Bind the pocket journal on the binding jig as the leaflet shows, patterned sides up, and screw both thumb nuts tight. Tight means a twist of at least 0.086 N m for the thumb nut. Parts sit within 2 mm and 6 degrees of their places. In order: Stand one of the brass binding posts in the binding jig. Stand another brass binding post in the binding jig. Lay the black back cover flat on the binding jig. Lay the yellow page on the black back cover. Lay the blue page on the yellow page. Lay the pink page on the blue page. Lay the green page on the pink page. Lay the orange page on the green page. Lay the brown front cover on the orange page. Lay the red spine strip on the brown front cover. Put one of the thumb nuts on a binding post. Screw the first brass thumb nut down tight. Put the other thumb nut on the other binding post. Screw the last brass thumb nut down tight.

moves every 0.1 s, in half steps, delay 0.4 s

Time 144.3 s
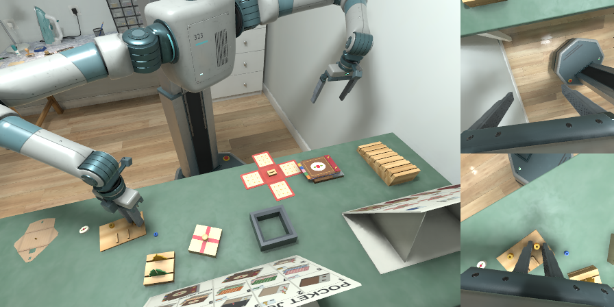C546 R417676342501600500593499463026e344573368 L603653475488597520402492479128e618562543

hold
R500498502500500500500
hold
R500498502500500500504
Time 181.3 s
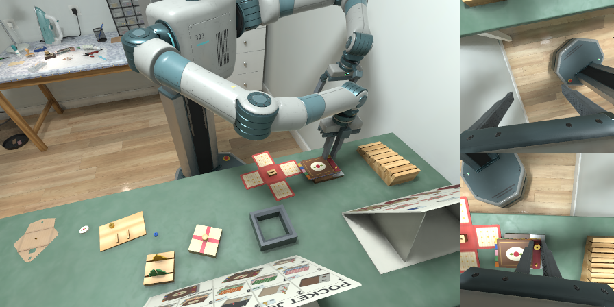C546 R589670404500600500594500533021e512590368 L604653476488597520402492479128e617562543

R496496500500368500500
R496498500500404500500
R498498500500446500500
hold
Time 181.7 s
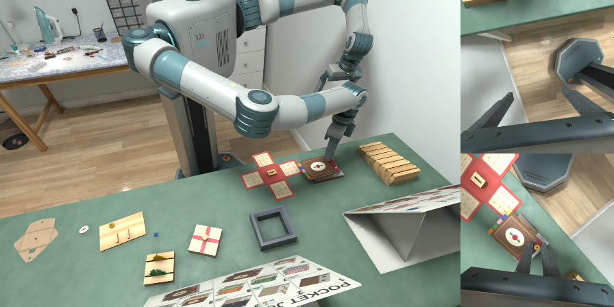C546 R589670404500600500544500590021e512589368 L604653476488597520402492479128e617562543

R498498500500494500486
hold
hold
hold
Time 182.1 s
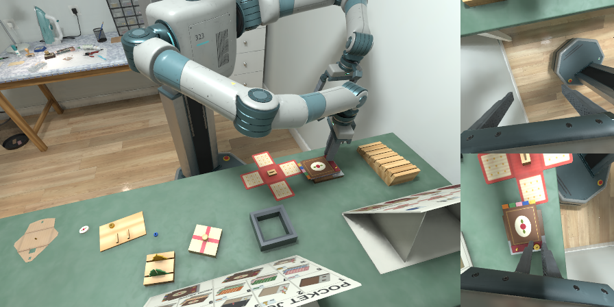C546 R589670404500600500503500600021e513588368 L604653476488597520402492479128e617562543

R496498500500508500500
R496498500500546500500
R496498500500590500500e498516502
R498500502500626500500
R498500502500642500500
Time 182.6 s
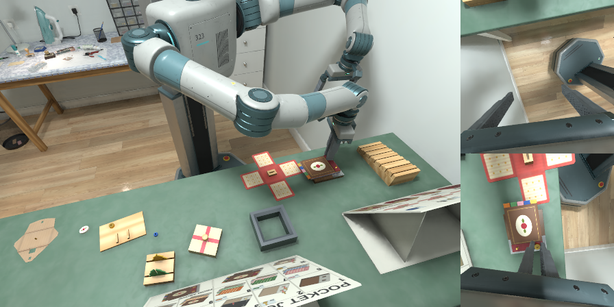C546 R589670404500600500503500600015e513588368 L604653476488597520402492479128e617562543

R498498502500646500500
R498498500500646500500
R498498500500648500500
R498498500502648500500
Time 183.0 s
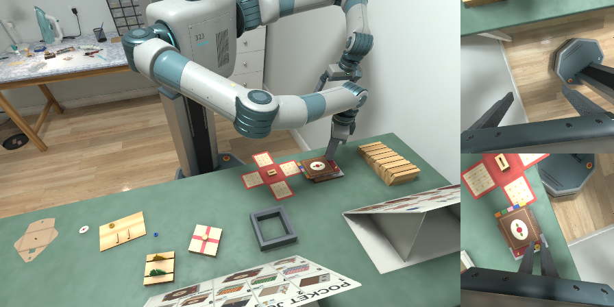C546 R589670404500600500549500587015e512590368 L604653476488597520402492479128e617562543

R498498500500648498500
R498498500500648498500
R498498500500648500500
R498498500500648500500
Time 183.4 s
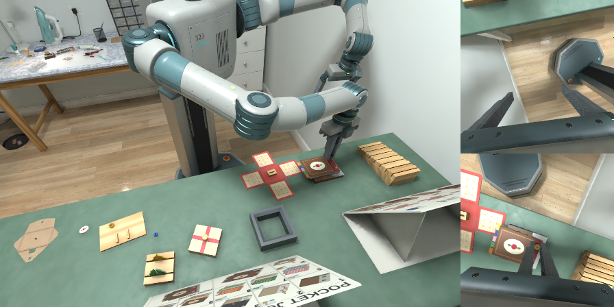C546 R589670404500600500597500523015e512591369 L604653476488597520402492479128e617562543

R496498500500648500500
R496500500500648500500
R496500500500648500500
R496500500500640500500
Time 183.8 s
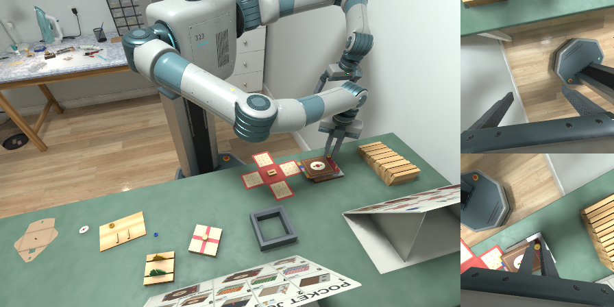C546 R589670404500600500583500444015e512593369 L604653476488597520402492479128e617562543

R496498500500602500500
hold
hold
hold
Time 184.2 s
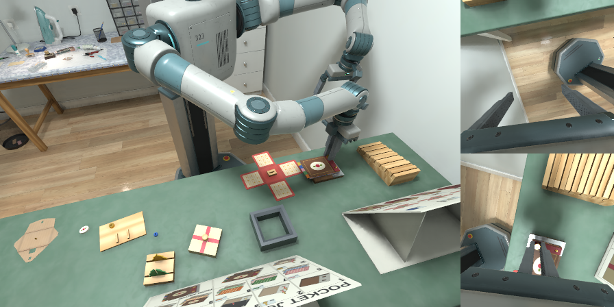C546 R589670404500600499515499401015e512595369 L604653476488597520402492479128e617562543

hold
hold
R498498500500516500500
R498498500500530500500
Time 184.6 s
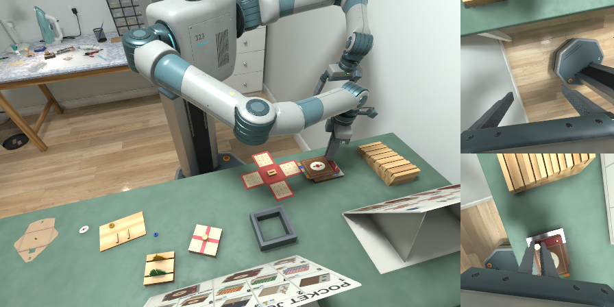C546 R589670404500600499481499402015e512596369 L604653476488597520402492479128e617562543

R496498500500542500500
R496498500500546500500
R496498500500548500500
R496498500500548500500
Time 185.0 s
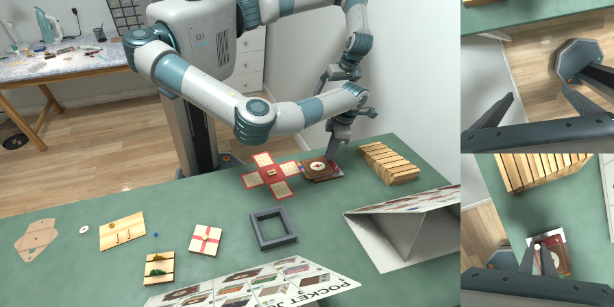C546 R589670404499600499475499403015e512596369 L604653476488597520402492479128e617562543

R496498500500548500500
R496498500500548500500
R496498500500548500500
R496498500500546500500
